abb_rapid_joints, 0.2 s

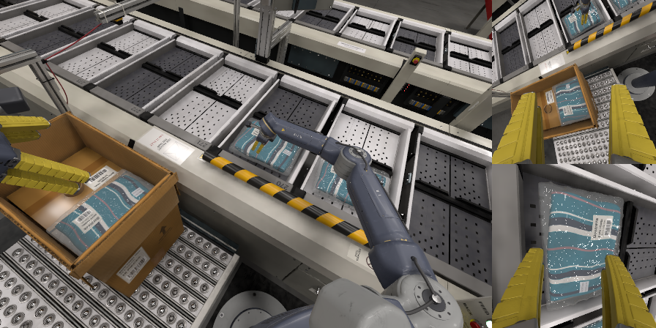R joints 78 24 -87 64 -144 82 -21, 831 -210 147, 43 -9 -90, 61 -71 36, 96. L joints 115 67 -59 106 -113 129 -60, 463 381 652, 45 -36 -82, -84 -49 -24, 110. Camera 124 141 1004, 55 -22 -81, -28 -96 7
T_ROB_R: MoveAbsJ [78.4,23.7,-86.6,64.3,-144.3,82.1,-21.5], vmax, fine, tool0;
T_ROB_R: g_MoveTo 96.3;
T_ROB_L: MoveAbsJ [115.4,67.1,-59.1,105.8,-113.3,129.4,-59.6], vmax, fine, tool0;
T_ROB_L: g_MoveTo 110.2;

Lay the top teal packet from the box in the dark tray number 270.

T_ROB_R: MoveAbsJ [82.1,24.4,-87.2,66.7,-143.1,86.0,-22.4], vmax, fine, tool0;
T_ROB_R: g_MoveTo 99.3;
